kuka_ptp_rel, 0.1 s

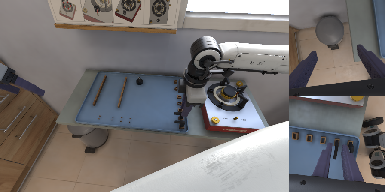R joints 73 65 -80 129 -99 93 -2, 340 -269 80, -2 -5 -100, -90 43 0, 22. L joints 96 51 -96 85 -89 70 -172, 590 286 144, 28 -13 -95, -44 -90 0, 93. Torso joints 336. Base. Head -20 52. Camera 141 -26 518, 58 -21 -79, -34 -94 0

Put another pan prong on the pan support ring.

R: PTP_REL {A1 -0.56, A2 -0.12, A3 -0.31, A4 -0.13, A5 -0.71, A6 -0.50, A7 0.03}
L: PTP_REL {A1 0.02, A2 0.01, A3 0.00, A4 0.05, A5 -0.02, A6 0.01, A7 0.04}
